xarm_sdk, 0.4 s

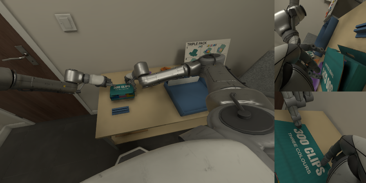R 590 -148 58, -5 -1 -100, 94 34 -5, 55, tips 10 0 134, 15 95 136, 7 47 81, -11 43 71. L 627 0 82, 23 -51 -83, 50 79 -35, 50, tips 11 -6 134, 16 -96 136, 7 -47 80, -11 -44 71. Base. Camera 124 -26 587, 59 -23 -77, -36 -93 0
right.set_servo_cartesian([589.8, -147.5, 57.9, -177.1, -0.3, 110.2])
right.set_gripper_position(448)
right.move_thumb(10.4, 0.1, 133.6)
right.move_index(14.7, 94.9, 135.8)
right.move_middle(7.0, 47.0, 80.6)
right.move_ring(-10.6, 43.3, 71.1)
left.set_servo_cartesian([627.1, -0.2, 82.2, -157.0, 25.9, 158.0])
left.set_gripper_position(410)
left.move_thumb(11.2, -5.5, 133.8)
left.move_index(16.5, -96.3, 135.8)
left.move_middle(6.8, -47.1, 80.3)
left.move_ring(-10.8, -43.6, 71.4)
base.move(0.0, 0.0, 0.0)

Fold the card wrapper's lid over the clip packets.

right.set_servo_cartesian([588.4, -153.4, 44.7, -174.3, 0.2, 109.5])
right.set_gripper_position(460)
right.move_thumb(10.4, 0.6, 133.4)
right.move_index(12.1, 98.1, 135.3)
right.move_middle(7.0, 47.0, 80.7)
right.move_ring(-10.6, 43.8, 71.2)
left.set_servo_cartesian([628.8, -1.4, 81.5, -157.0, 25.8, 158.1])
left.set_gripper_position(411)
left.move_thumb(10.9, -5.4, 133.8)
left.move_index(16.5, -96.4, 135.8)
left.move_middle(6.8, -47.1, 80.9)
left.move_ring(-10.8, -43.3, 71.9)
